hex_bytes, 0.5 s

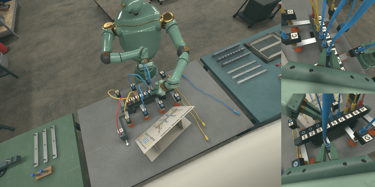R -59 924 661, 10 70 -71, -99 0 -14, 13. L -29 926 523, -71 70 9, 13 0 99, 13. Base. Camera 1087, -11 87 48, 99 13 0

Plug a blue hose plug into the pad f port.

7AF801843800800800FFF7AB802854800800800FFF800800800
